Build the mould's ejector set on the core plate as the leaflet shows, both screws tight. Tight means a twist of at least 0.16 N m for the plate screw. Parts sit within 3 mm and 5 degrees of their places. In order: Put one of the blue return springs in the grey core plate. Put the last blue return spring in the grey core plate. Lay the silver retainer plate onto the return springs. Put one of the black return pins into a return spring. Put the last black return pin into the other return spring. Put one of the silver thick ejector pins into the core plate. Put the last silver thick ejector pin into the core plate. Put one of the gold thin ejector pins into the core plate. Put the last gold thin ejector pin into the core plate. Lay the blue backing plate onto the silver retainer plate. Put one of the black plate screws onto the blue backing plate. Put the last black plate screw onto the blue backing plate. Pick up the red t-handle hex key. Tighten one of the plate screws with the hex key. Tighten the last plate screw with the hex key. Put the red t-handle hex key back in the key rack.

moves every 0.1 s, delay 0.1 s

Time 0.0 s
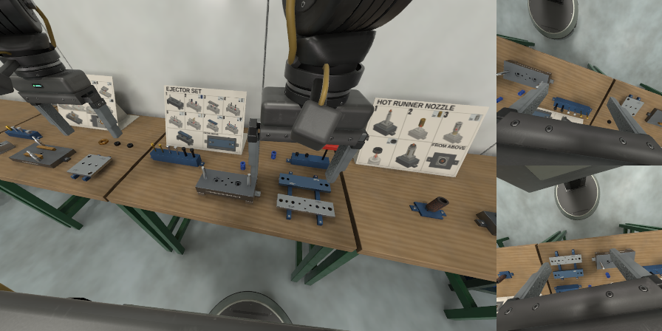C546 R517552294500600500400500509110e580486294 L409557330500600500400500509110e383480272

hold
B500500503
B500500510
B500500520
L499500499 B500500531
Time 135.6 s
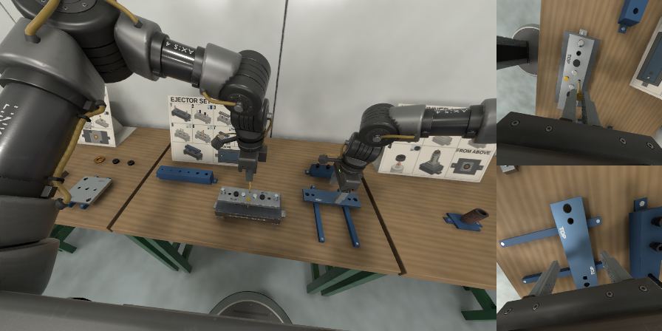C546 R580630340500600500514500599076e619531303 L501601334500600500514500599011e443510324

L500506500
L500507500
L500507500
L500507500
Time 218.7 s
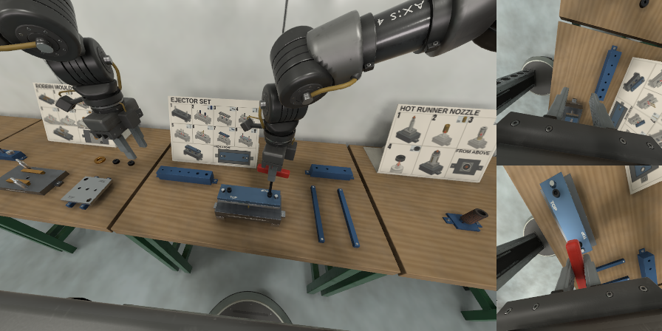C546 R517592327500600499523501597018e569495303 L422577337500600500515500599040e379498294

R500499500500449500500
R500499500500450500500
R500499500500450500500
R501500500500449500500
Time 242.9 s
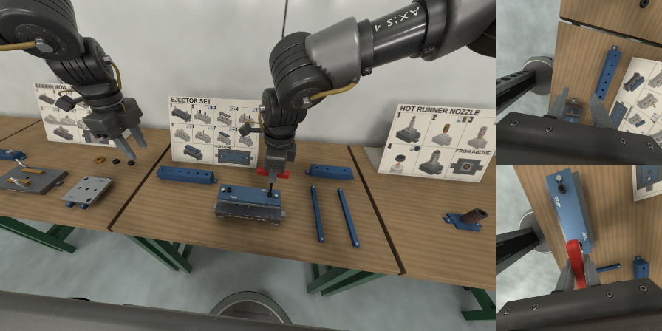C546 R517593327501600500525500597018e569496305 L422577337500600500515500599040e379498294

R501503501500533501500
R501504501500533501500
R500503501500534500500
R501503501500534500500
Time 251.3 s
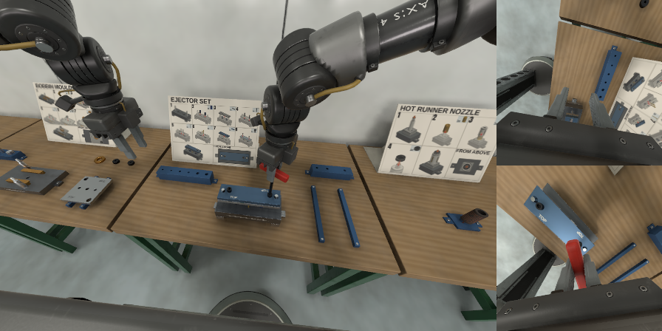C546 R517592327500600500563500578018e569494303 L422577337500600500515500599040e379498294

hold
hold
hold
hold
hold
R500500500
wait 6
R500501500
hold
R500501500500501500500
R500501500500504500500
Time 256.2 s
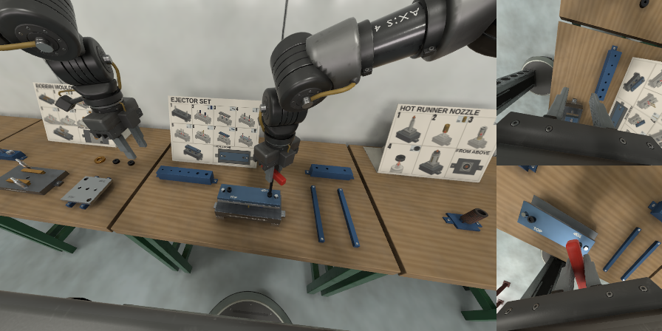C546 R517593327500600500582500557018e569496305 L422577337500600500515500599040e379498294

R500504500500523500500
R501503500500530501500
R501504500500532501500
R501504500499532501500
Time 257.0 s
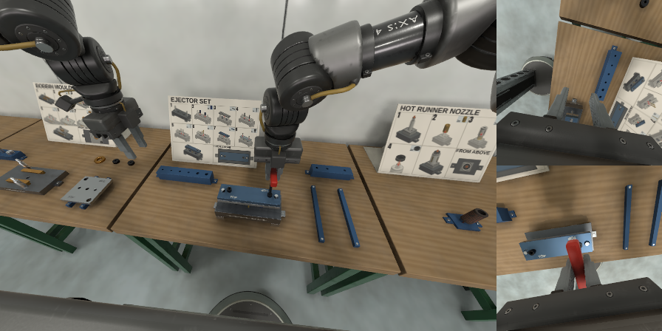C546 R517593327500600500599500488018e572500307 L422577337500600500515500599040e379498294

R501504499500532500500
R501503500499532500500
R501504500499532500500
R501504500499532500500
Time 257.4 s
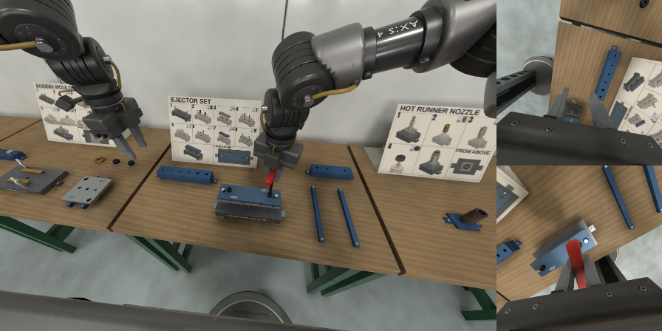C546 R517593327499600501588501453018e573502308 L422577337500600500515500599040e379498294

R501504500499533500500
R501504500499533500500
R501504500499532500500
R500504500500532499500
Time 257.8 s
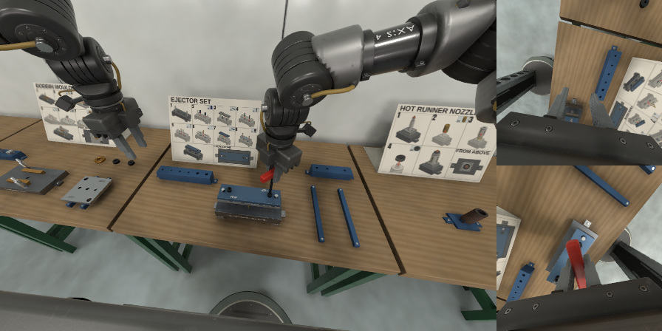C546 R517594327499600500556501417018e574505310 L422577337500600500515500599040e379498294

R500504500500532499500
R501503500500532500500
R500503500500532500500
R501504501499532500500
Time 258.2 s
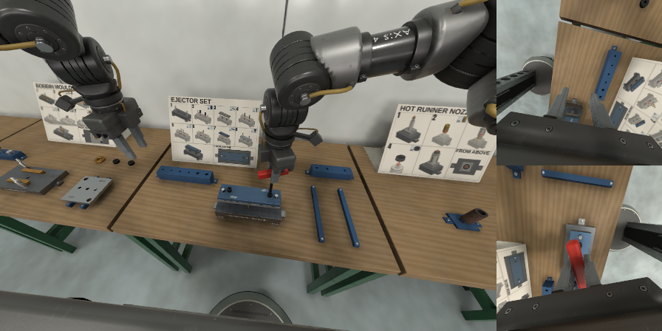C546 R517594327500600501517501401018e574507311 L422577337500600500515500599040e379498294

R501504501499532500500
R500504500500532500500
R501504500500533500500
R501504500500533500500
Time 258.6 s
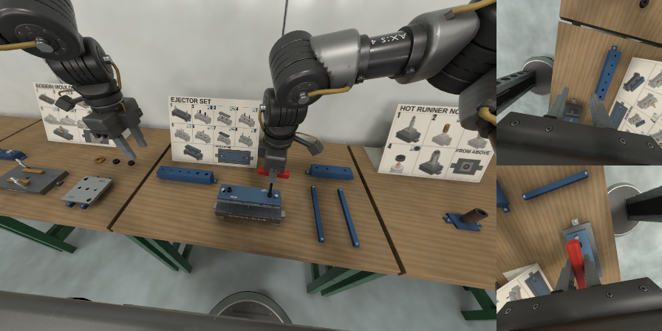C546 R517594327501600501474501403018e575509312 L422577337500600500515500599040e379498294

R501504500500532501500
R501503500500532500500
R501503500500530500500
R501500500499519500500
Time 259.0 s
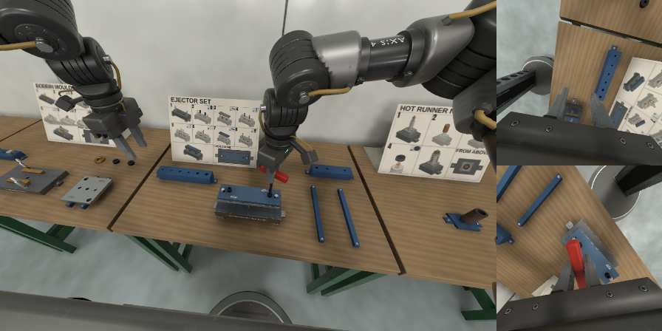C546 R517594327500600501436501423018e575511313 L422577337500600500515500599040e379498294

R501499500499505500500
R501499499500497500500
R501499500500495500500
R500498500
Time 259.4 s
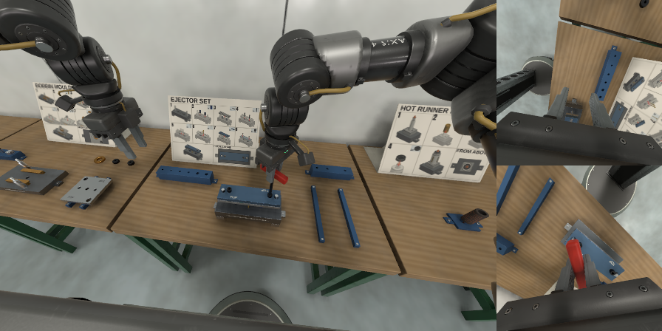C546 R517593327500600500431500428018e576512313 L422577337500600500515500599040e379498293

R500497500
R500496500
R500496500
hold
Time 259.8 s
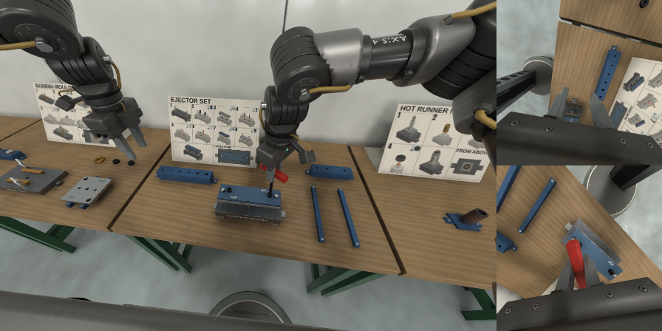C546 R517592327500600500432500427018e576512313 L422577337500600500515500599040e379498294

hold
hold
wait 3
Re499495498
R500499500500497500500
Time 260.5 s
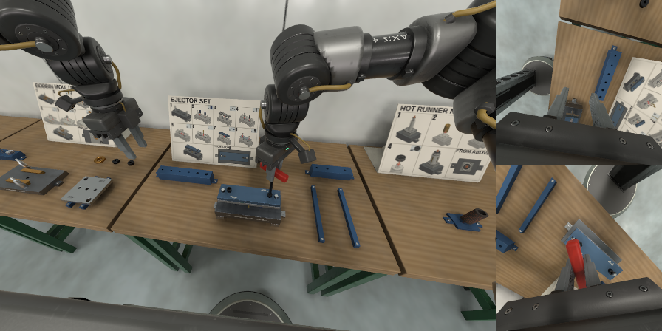C546 R517592327500600500432500427018e575511313 L422577337500600500515500599040e379498294

R500499500500482500500e495479489
R500499500500466500500e494477487
R500499499501455500500
R500499499501453500500
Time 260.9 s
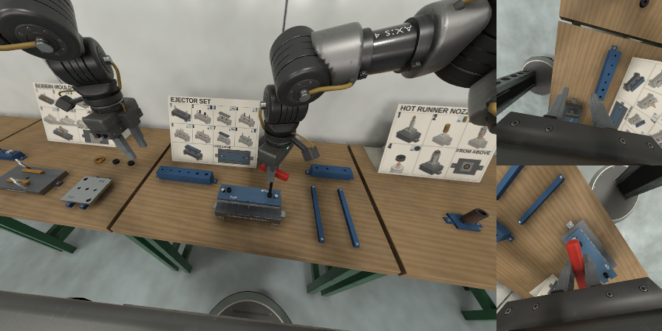C546 R517592327500600500450500414018e574505310 L422577337500600500515500599040e379498294

R500500500500453500500e498492496
R501500500500453500500
R500499500500452500500
R500499500500452500500
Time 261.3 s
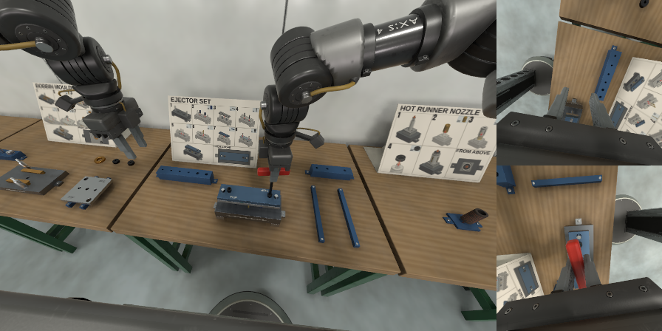C546 R517592327500600500502500400018e573502308 L422577337500600500515500599040e379498294

R500499500500453500500
R500500500500453500500
R500499500500453500500
R500499500500452500500
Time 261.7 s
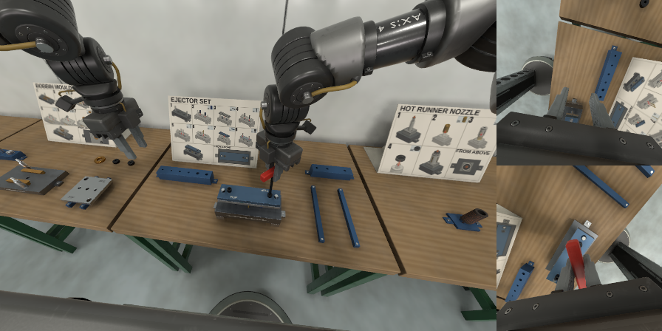C546 R517592327500600500568500426018e572500307 L422577337500600500515500599040e379498294

R500499500500452500500
R500500499500452500500
R500500500500452500500e496492494
R500499500500453500500
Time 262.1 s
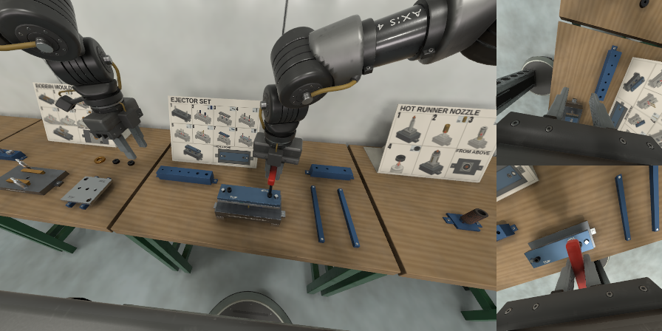C546 R517592327500600500598500482018e571498306 L422577337500600500515500599040e379498294

R500499500500453500500
R500499500500453500500
R500500499500452500500
R501499499500455501500e496492494
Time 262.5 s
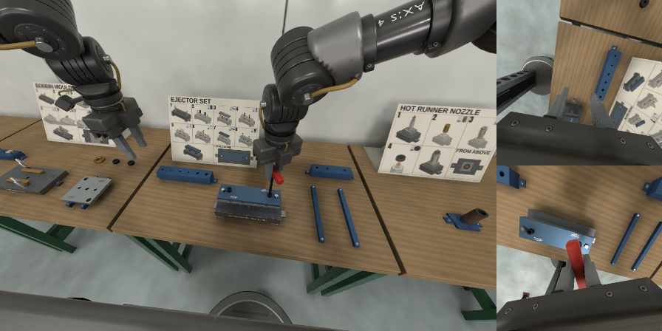C546 R517592327500600500593500537018e570495304 L422577337500600500515500599040e379498294

R501499499500470501500
R501499500
hold
R500500500500500500500
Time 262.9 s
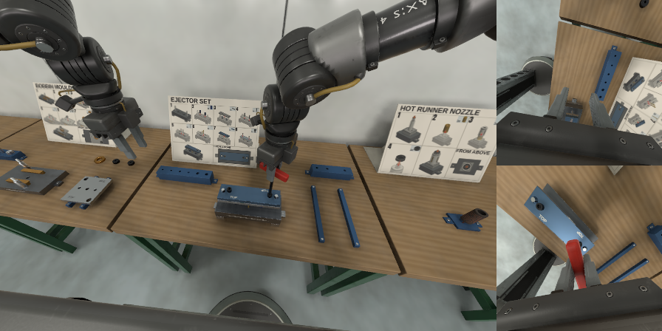C546 R517592327500600500563500578018e569493302 L422577337500600500515500599040e379498294

hold
hold
hold
hold
R501501500
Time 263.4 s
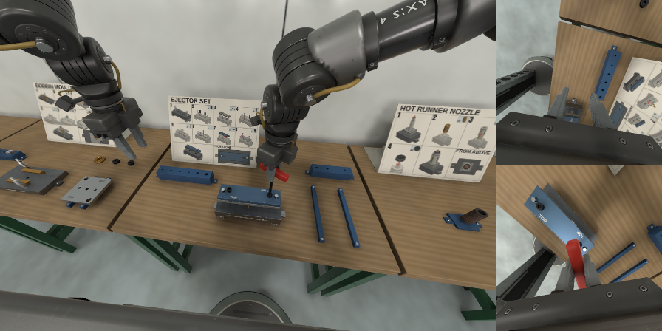C546 R517592327500600500563500578018e569493302 L422577337500600500515500599040e379498294

R501502500
R500502500
R500502500
hold
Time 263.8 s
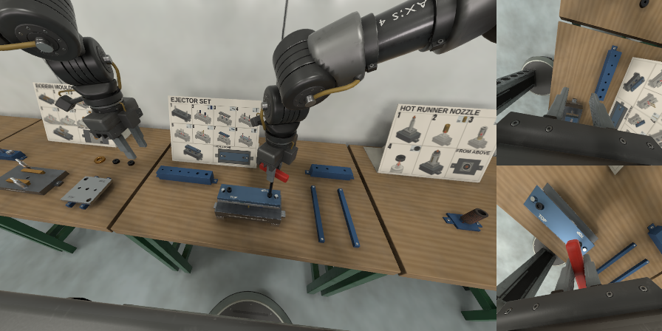C546 R517592327500600500563501578018e569494302 L422577337500600500515500599040e379498294

hold
hold
hold
hold
hold
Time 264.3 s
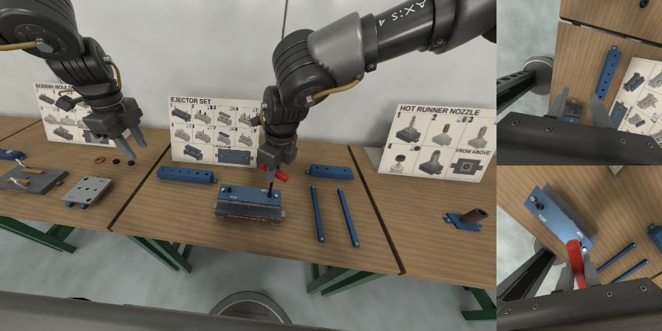C546 R517592327500600500563500578018e569494302 L422577337500600500515500599040e379498294

hold
R500498500
hold
hold
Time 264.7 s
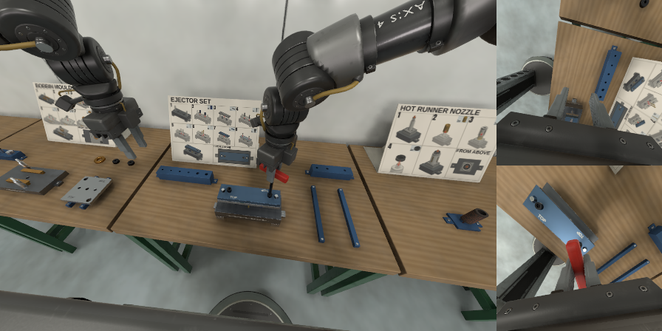C546 R517593327500600499563501578018e569494303 L422577337500600500515500599040e379498294

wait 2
R500500500
R500501500
R500502500
R500502500
R500502500500502500500
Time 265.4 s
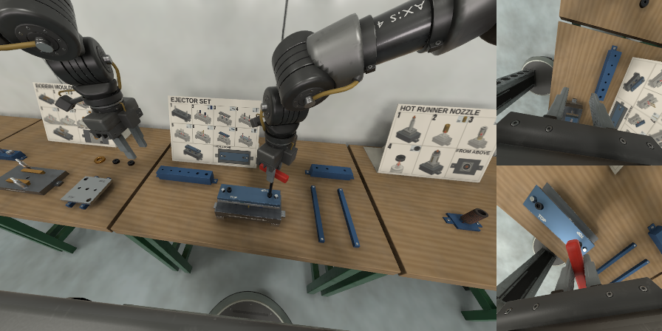C546 R517593327500600500563500578018e569494303 L422577337500600500515500599040e379498294

R500501500500505500500
R500501500500508500500
R500501500500509500500
R500499500500497500500
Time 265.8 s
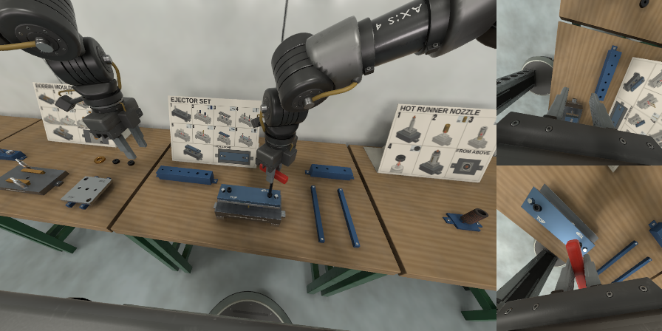C546 R517594327500600499567500574018e569495303 L422577337500600500515500599040e379498294

hold
hold
hold
hold
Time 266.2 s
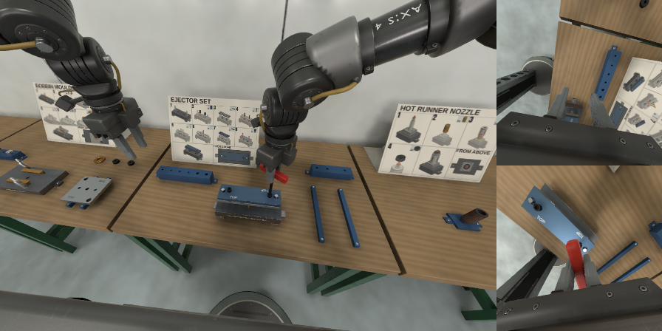C546 R517593327500600499565501576018e569495303 L422577337500600500515500599040e379498294

R500500500
R500501500
R500502500
R500503500
hold
R500502500
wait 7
R500503500
hold
hold
R500504500500507500500
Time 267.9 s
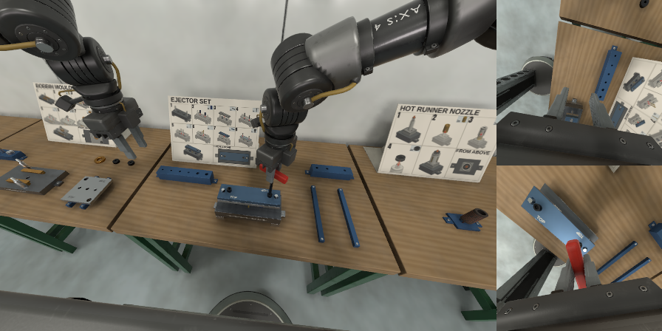C546 R517594327500600500565500576018e568495303 L422577337500600500515500599040e379498294

R500504500500519500500
R500503500500529500500
R501503500500533501500
R501504500500534501500
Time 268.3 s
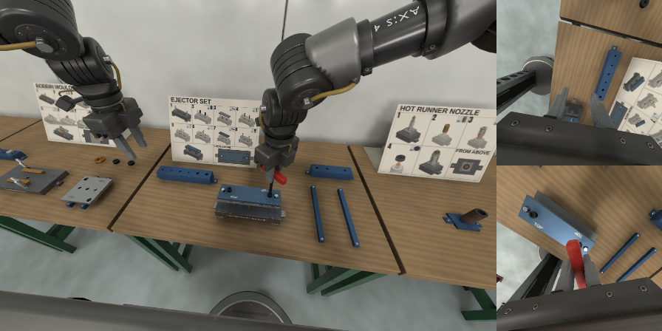C546 R517594327500600500580500561018e569496304 L422577337500600500515500599040e379498294

R500504500500534500500
R500504500499534500500
R501503500499534500500
R500503500500534500500
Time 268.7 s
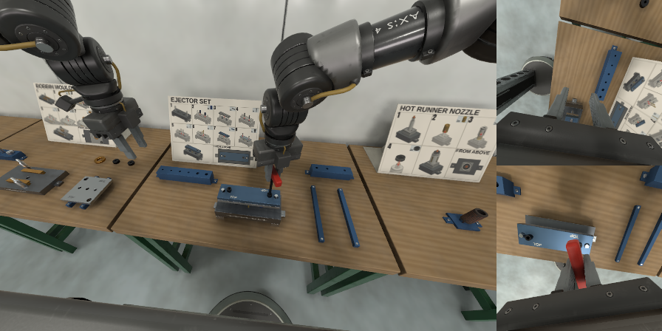C546 R517594327500600500598500520018e571498306 L422577337500600500515500599040e379498294

R501504500500535500500
R501504500500535500500
R501504500500535500500
R501503501499534500500
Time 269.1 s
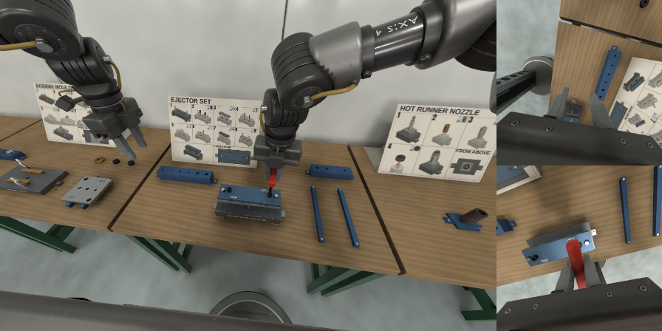C546 R517594327500600500597501475018e572501308 L422577337500600500515500599040e379498294

R501503501499534500500
R501504500500534500500
R500504500500534499500
R501504500500534500500
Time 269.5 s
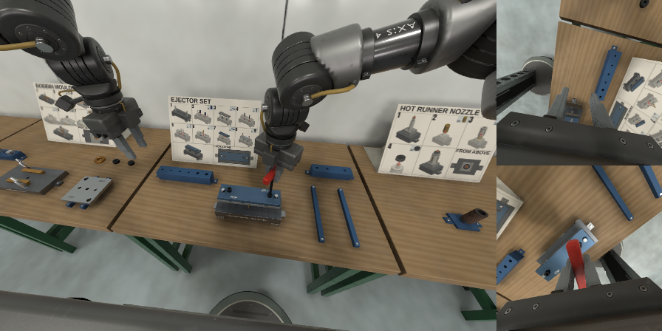C546 R517594327499600500576500435018e574503309 L422577337500600500515500599040e379498294

R501504500500534500500
R501504500500534500500
R501504499500534500500
R501503500499534500500
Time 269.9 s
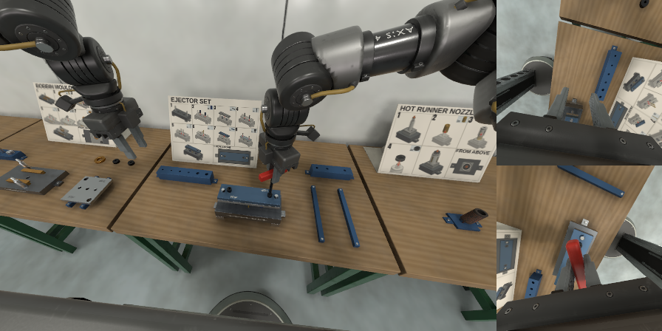C546 R517594327499600500540501408018e574506310 L422577337500600500515500599040e379498294

R501504500499534500500
R501504500499534500500
R500504500500534499500
R500504500500534499500
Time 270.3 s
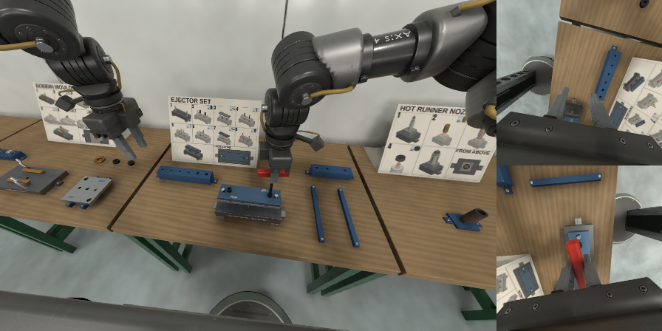C546 R517594327499600500496500400018e575508312 L422577337500600500515500599040e379498294

R501503499500535500500
R501504500500535500500
R501504501499534500500
R501501501499526500500
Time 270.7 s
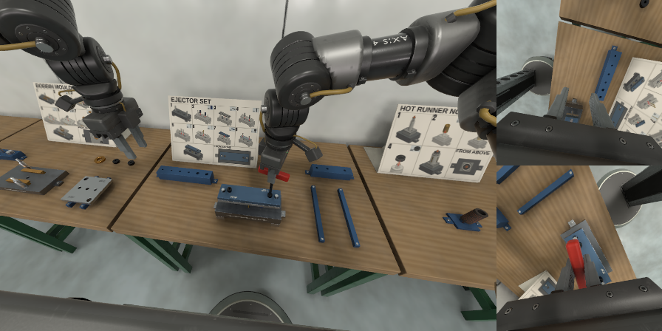C546 R517594327500600501452501412018e576510313 L422577337500600500515500599040e379498294

R501499500500512500500
R501498500500501500500
R501498500500496500500
R501498500500496500500
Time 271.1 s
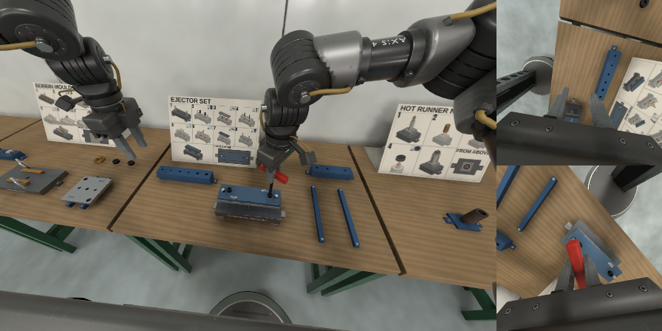C546 R517594327500600500435500424018e576511313 L422577337500600500515500599040e379498293

R500498499
R500497499
R500496500
hold
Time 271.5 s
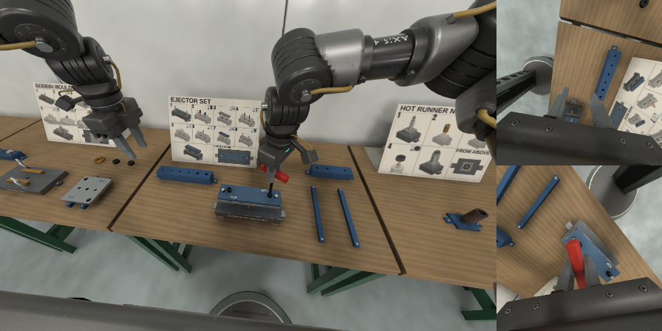C546 R517593327499600500437500422018e576511313 L422577337500600500515500599040e379498294

hold
hold
hold
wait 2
Re498495498
